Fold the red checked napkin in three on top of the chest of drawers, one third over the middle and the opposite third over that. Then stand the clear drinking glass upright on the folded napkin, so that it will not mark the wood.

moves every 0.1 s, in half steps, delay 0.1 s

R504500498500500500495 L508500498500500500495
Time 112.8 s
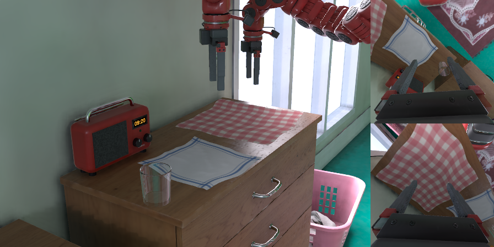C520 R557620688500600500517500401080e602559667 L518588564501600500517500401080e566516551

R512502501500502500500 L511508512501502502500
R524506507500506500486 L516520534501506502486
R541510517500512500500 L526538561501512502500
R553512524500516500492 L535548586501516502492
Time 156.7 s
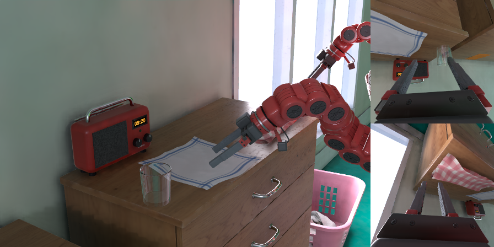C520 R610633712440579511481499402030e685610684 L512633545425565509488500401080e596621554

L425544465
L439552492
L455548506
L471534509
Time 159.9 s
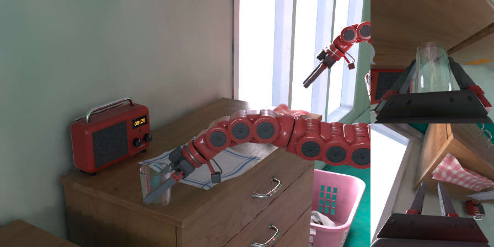C520 R610633712440579511481500402030e685610684 L472652541425566505494500400080e573614530

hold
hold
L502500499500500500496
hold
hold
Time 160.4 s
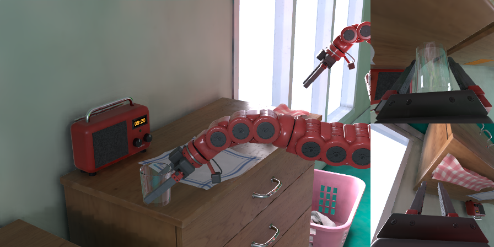C520 R610633712440579511481500402030e685610684 L472652541425566505494500400076e573614530

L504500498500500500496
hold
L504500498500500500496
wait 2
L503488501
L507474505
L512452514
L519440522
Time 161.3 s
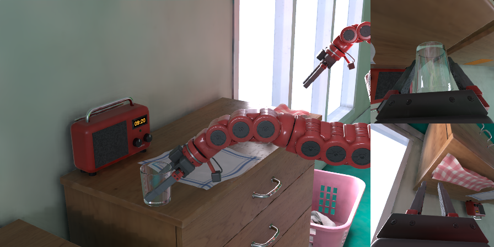C520 R610633712440579511481500402030e685610684 L473650542425566505494500400076e573613531

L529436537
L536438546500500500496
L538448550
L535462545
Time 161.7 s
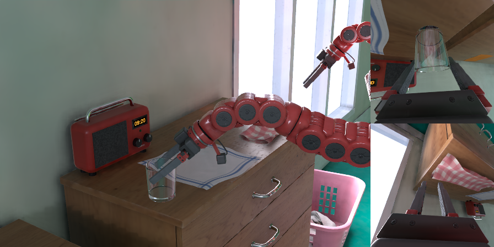C520 R610633712440579511481500402030e685610684 L478639548425566505494500400080e576610538

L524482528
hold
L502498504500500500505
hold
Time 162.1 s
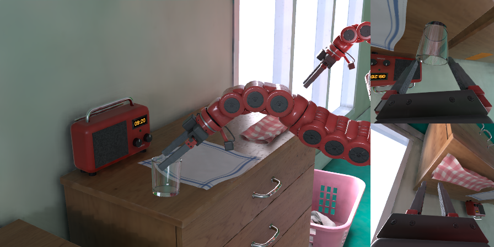C520 R610633712440579511481500402030e685610684 L481635552425566505494500400080e578610541

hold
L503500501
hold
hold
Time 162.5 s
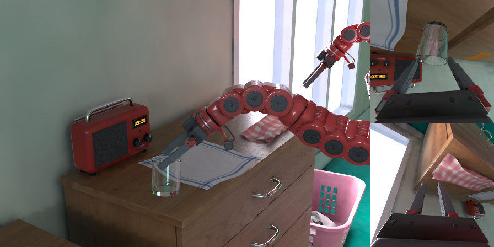C520 R610633712440579511481500402030e685610684 L481635553425566505494500400079e578610541

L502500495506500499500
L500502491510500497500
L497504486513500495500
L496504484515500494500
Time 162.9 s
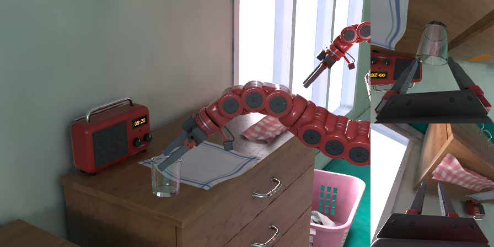C520 R610633712440579511481500402030e685610684 L481635552426567508494505400079e577609538

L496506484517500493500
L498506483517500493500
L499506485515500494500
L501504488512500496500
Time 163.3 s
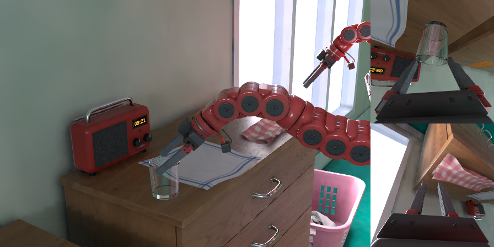C520 R610633712440579511481499402030e685610684 L480636549429569516494516402079e575607531

L501504493507500496500
L500504496504498498510
L500502496
L503502496
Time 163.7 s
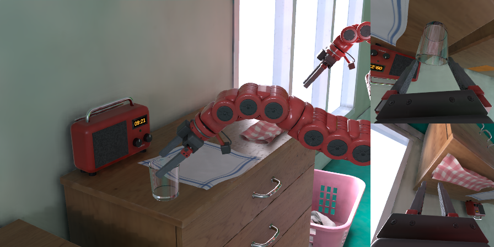C520 R610633712440579511481499402030e685610684 L480637549430570518495520402080e574607529

L514498492
L528496489
L549498485
L565504486498502501500
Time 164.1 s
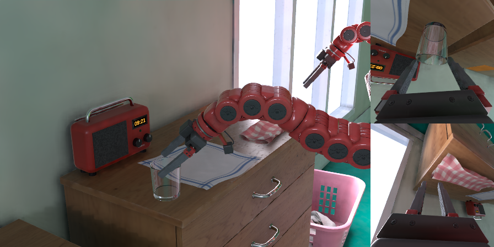C520 R610633712440579511481500402030e685610684 L484636547430569518495520402080e577610531

L570510490489504506500
L569524497480504509500
L558538503474504507500e556546583
Re498492501 L547542502476502506500e549538571
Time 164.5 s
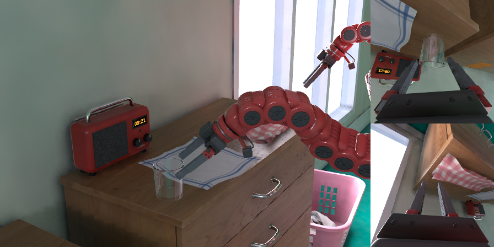C520 R610633712440579511481499402030e685610684 L495639547427567514491511401080e587620543

L534538500480502506500
L528532501486502503500
L516520500490500503500
hold
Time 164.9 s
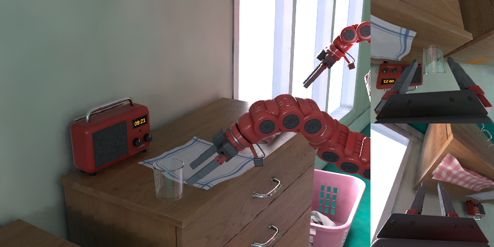C520 R610633712440579511481499402030e685609684 L500644547425566508490501400080e593625550

hold
hold
hold
L488516499
L473530501499502498500
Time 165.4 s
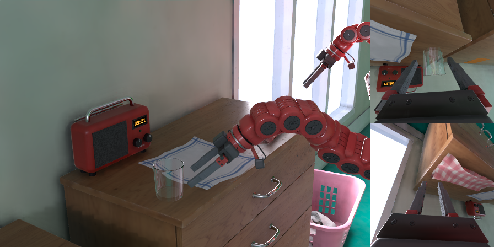C520 R610633712440579511481500402030e685609684 L500644547425566507491500400080e593626550

L448540501
L433534502
L434528504
L443514503
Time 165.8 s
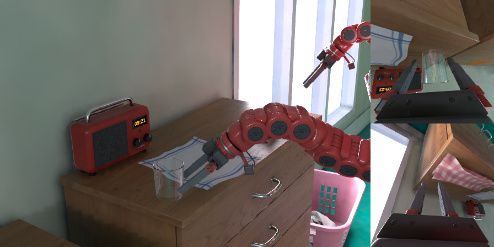C520 R610633712440579511481500402030e685609684 L490651548426567507490499401080e586625543

L459508504
L470500503
L484500500
hold
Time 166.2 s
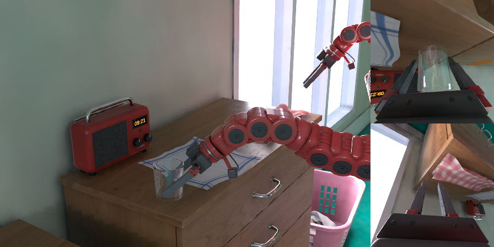C520 R610633712440579511481500402030e685609684 L483652548426567507490500401080e581622539

hold
L502500499
hold
L502500499500500500494
hold
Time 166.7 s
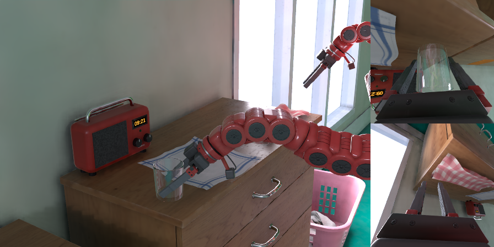C520 R610633712440579511481500402030e685609684 L482652548426566508490500401080e581622538

hold
L502500499500500500494
hold
L502500499500500500494
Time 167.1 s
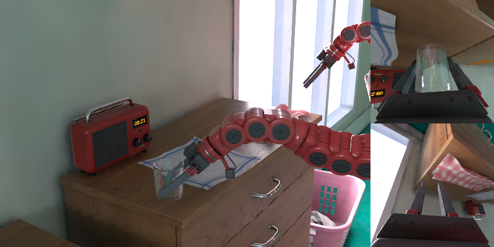C520 R610633712440579511481500402030e685609684 L482652548426566507490500401074e581622538

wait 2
L504488503
L507474505
L512452514
L519442522
L529436537
